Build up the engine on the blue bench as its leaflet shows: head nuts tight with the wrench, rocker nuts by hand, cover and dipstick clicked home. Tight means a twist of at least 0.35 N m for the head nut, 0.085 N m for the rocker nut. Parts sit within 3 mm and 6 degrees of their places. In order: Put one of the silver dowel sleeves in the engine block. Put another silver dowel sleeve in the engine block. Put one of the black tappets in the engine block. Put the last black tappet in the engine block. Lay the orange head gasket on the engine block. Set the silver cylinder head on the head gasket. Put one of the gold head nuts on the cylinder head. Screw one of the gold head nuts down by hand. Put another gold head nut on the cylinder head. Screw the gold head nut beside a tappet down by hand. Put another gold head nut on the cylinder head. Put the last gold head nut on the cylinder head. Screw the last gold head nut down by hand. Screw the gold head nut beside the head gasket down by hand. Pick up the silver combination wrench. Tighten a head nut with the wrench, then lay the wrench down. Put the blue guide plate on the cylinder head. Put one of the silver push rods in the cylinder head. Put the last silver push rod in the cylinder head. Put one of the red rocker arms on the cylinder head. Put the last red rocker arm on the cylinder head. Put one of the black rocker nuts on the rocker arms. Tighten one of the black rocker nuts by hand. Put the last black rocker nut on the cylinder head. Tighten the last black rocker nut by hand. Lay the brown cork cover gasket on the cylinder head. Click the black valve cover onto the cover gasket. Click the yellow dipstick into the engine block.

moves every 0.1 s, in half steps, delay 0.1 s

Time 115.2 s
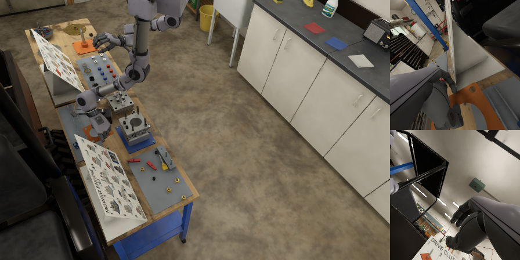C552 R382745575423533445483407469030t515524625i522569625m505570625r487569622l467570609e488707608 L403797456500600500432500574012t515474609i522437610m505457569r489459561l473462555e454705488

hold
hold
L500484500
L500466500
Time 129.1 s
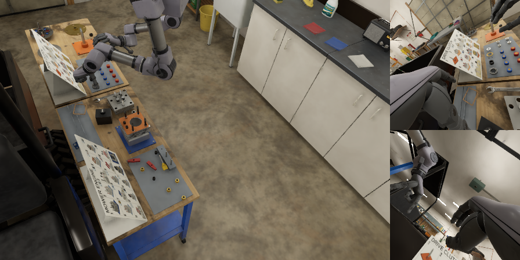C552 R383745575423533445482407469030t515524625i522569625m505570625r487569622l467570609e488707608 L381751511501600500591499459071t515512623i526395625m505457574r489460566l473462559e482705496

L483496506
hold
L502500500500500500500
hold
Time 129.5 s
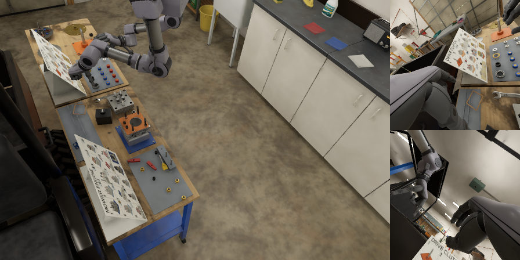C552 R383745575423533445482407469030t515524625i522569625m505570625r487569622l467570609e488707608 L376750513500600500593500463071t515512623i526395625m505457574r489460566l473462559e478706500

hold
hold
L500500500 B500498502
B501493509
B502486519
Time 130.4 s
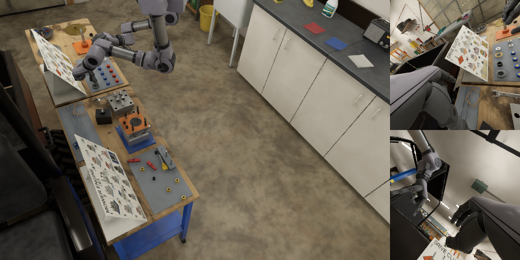C552 R381745575429533438486407467030t515524625i522569625m505570625r487569622l467570609e484707617 L381750513500600500596500472071t515512623i526395625m505457574r489460566l473462559e483706508

B510451566
B511447571
B513443577
B514441581
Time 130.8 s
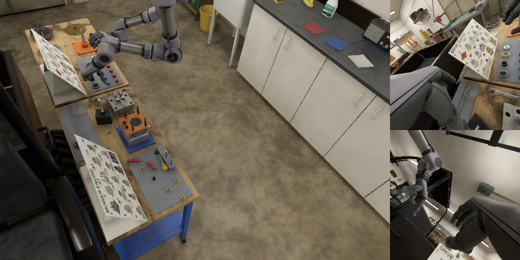C552 R378745576442533425492407465030t515524625i522569625m505570625r487569622l467570609e472707636 L390750515500600500600500491071t515512623i526395625m505457574r489460566l473462559e491706528

B515438584
B515437586
B514437585
B514440582
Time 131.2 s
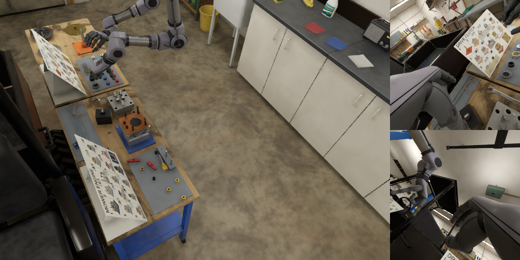C552 R374745577462533414501407464030t515524625i522569625m505570625r487569622l467570609e450707656 L400750520500600501599500515071t515512623i526395625m505457574r489460566l473462559e495706557

B513441580
B513445576
B512448571
B511452566
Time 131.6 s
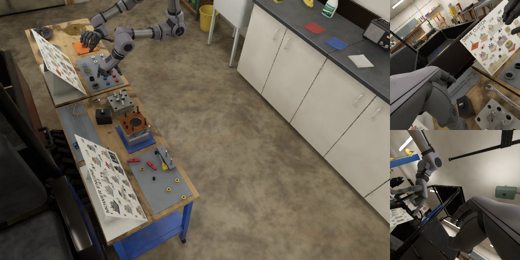C552 R370745575482533407509407465030t515524625i522569625m505570625r487569622l467570609e426707671 L408750526500600500593500537071t515512623i526395625m505457574r489460566l473462559e492706584

B508458557
B507465548
B505471540
B504479529
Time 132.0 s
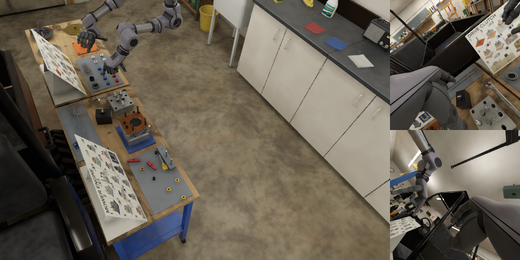C552 R367745574497533406514407467030t515524625i522569625m505570625r487569622l467570609e406707678 L413750532500600500586500551071t515512623i526395625m505457574r489460566l473462559e486706604

B502486519
hold
hold
hold
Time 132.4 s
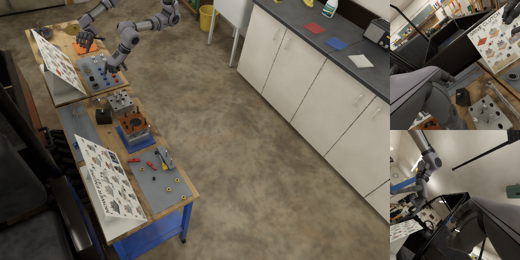C552 R367745574502533406516407468030t515524625i522569625m505570625r487569622l467570609e399707680 L414750534500600500584500555071t515512623i526395625m505457574r489460566l473462559e483706610

hold
hold
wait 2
R500508500e500508500 L500508500e500508500
R500520500e500520500 L500520500e500520500
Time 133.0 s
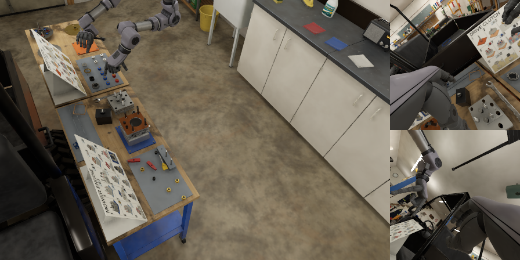C552 R367745574502533406516407468030t515524625i522569625m505570625r487569622l467570609e399707680 L414750534500600500584500555071t515512623i526395625m505457574r489460566l473462559e483706610

R500536500e500534500 L500536500e500534500
R500548500e495542497 L500548500e500542500
R500554500e495544497 L500554500e500544500
R500550500e495544497 L500550500e500544500
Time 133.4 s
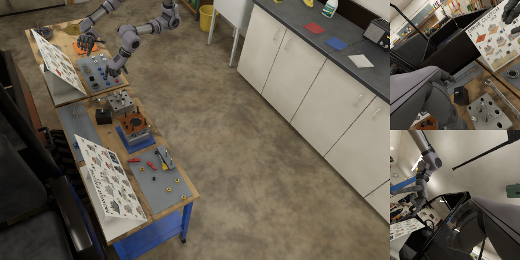C552 R367752574502533406516407468030t515524625i522569625m505570625r487569622l467570609e399713679 L414757534500600500584500555071t515512623i526395625m505457574r489460566l473462559e483711610

R500544500e500542500 L500544500e500542500
R500544500e500542500 L500544500e500542500
R500542500e500544502 L500542500e500544500
R500540500e502544502 L500542500e500544500
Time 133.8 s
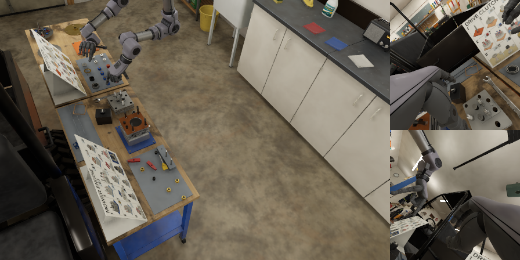C552 R367762574502533406516407468030t515524625i522569625m505570625r487569622l467570609e398722679 L414766534500600500584500555071t515512623i526395625m505457574r489460566l473462559e483720610

R500540500e502544502 L500540500e500544500
R500538500e502542502 L500536500e500542500
R500528500e507540505 L500526500e500540500
R500512500 L500512500
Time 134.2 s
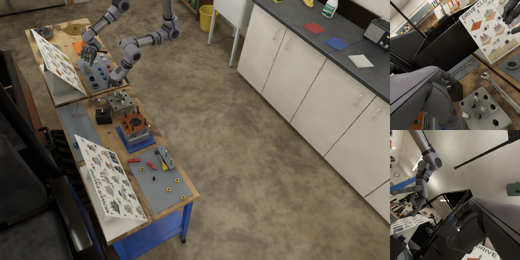C552 R367770574502533406516407468030t515524625i522569625m505570625r487569622l467570609e399731679 L414775534500600500584500555071t515512623i526395625m505457574r489460566l473462559e483729610

hold
hold
hold
hold
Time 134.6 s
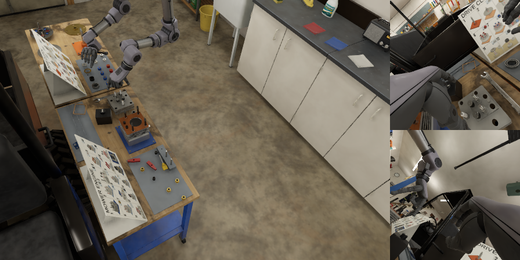C552 R367772574502533406516407468030t515524625i522569625m505570625r487569622l467570609e399734680 L414776534500600500584500555071t515512623i526395625m505457574r489460566l473462559e483732610

hold
Lt500504499i501494498m500498506r500500501
Lt500512494i502484492m500484526r500498515l500501508
Lt501520488i502480487m500447539r498471542l499491532
Lt501520486i503477482m500423526r495432544l491454544
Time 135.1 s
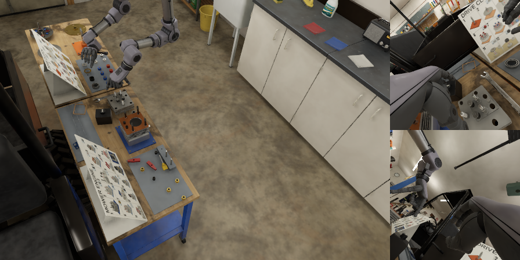C552 R367772574502533406516407468030t515524625i522569625m505570625r487569622l467570609e399734680 L414776534500600500584500555088t515520620i527385620m505449592r489460576l473464564e483732610

Lt501514489i501488489m500428504r493418521l483419520
Lt500507494i501493492r494435495l484423490
Lm500483493r497472490
Lr499487492l497486486
